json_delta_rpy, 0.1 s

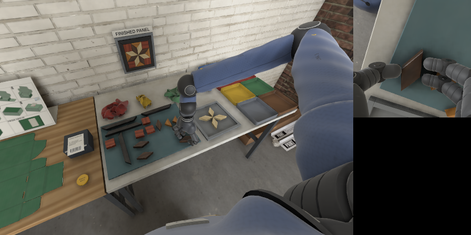R 563 -226 824, 0 0 -100, 88 48 0, 34, tips 0 -29 158, 15 27 160, -15 28 161. Camera 131 -31 1539, 63 -21 -74, -31 -95 0

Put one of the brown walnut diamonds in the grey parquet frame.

{"arm": {"grip": 0.19, "thumb": {"thumb_x": 0.0, "thumb_y": 4.8, "thumb_z": 0.1}, "index": {"index_x": 0.0, "index_y": -5.1, "index_z": 0.1}, "middle": {"middle_x": 0.0, "middle_y": -5.9, "middle_z": -1.0}}}
